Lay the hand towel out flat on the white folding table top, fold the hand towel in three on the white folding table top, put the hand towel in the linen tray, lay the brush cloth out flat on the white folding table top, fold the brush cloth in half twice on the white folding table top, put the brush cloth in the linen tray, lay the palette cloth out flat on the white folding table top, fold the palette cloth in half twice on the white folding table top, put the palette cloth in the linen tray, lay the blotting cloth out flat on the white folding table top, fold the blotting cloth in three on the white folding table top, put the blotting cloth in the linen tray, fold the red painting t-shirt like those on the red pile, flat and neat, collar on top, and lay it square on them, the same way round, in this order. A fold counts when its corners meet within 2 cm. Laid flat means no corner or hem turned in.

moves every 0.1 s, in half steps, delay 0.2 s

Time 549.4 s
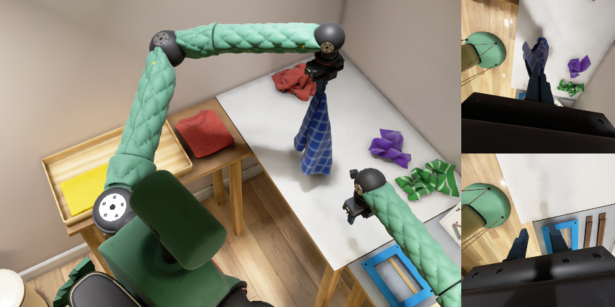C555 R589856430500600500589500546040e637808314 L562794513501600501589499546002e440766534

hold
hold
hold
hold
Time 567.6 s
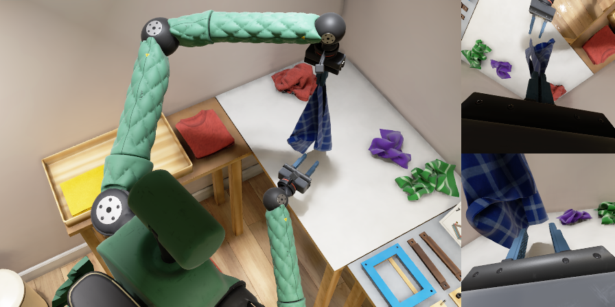C555 R562870499566500575575500434042e537926346 L561787514500600500416500554002e437750530

R502498520501530502500
R510498520501520502500
R520498519
R526496517
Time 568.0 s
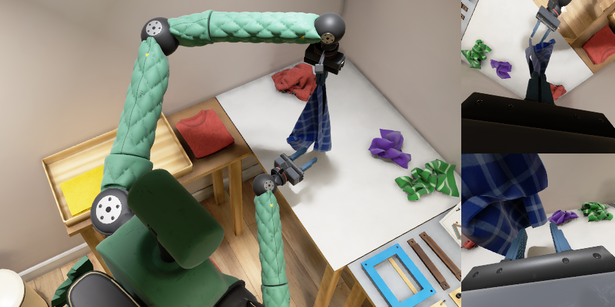C555 R562871505581500558558500419041e524926360 L561787514500600500416500554002e438750530

R526496517e523488522
R526496517
R524498516
R516498510
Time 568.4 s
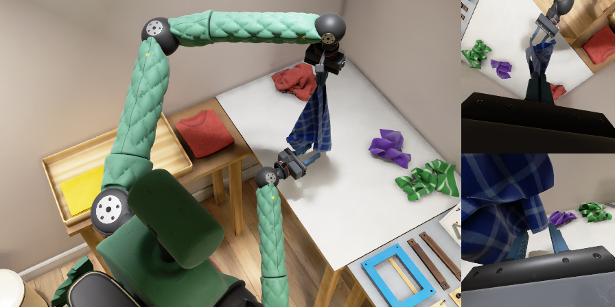C555 R567871509583501555555500417040e525924365 L562787514500600500416500554002e438750530

hold
hold
hold
hold
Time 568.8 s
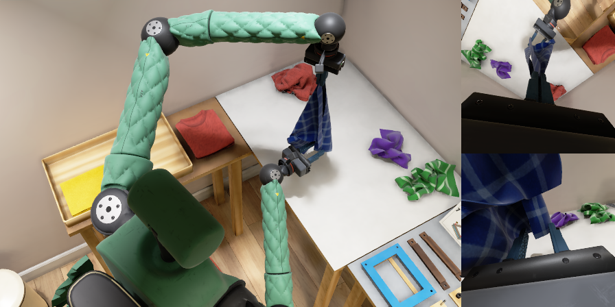C555 R570871512583501555555500417040e527923367 L561787514500600500416500554002e438750530

hold
R501496498
R501496496
R501496496
hold
